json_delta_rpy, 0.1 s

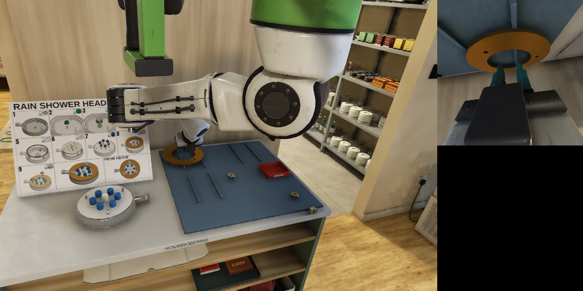R 952 -56 900, 64 -4 -77, 7 100 0, 27. Base. Camera -5 287 1463, 78 -41 -47, -43 -90 7

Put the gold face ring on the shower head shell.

{"arm": {"position": {"x": 4.2, "y": -0.2, "z": -5.5}, "rotation": {"roll": 0.1, "pitch": -0.1, "yaw": -0.3}, "grip": 0.71}}
